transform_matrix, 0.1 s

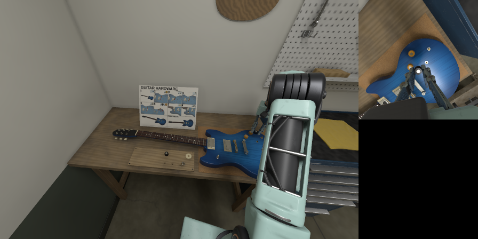R 624 -156 132, 0 0 -100, -28 -96 0, 22. Base. Head 15 42. Camera 1 157 688, 72 19 -67, 26 -97 0
matrix: 0.960 -0.279 -0.003 0.624 -0.279 -0.960 -0.001 -0.156 -0.003 0.002 -1.000 0.132; gripper: 0.022
base: 0.000 0.000 0.000
head: 0.262 0.733

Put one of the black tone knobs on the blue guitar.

matrix: 0.955 -0.295 -0.002 0.638 -0.295 -0.955 -0.009 -0.187 0.001 0.010 -1.000 0.128; gripper: 0.014
